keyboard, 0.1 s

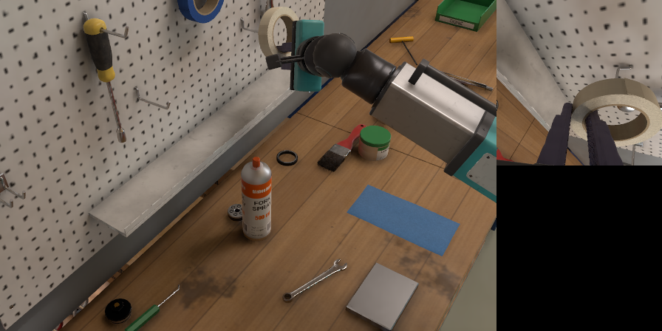R 61 611 1061, -28 48 83, 4 -86 51, 20. Camera 1890, -1 65 76, 100 2 0

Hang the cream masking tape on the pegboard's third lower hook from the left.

> a9 f3 w6 i1 j2 x20
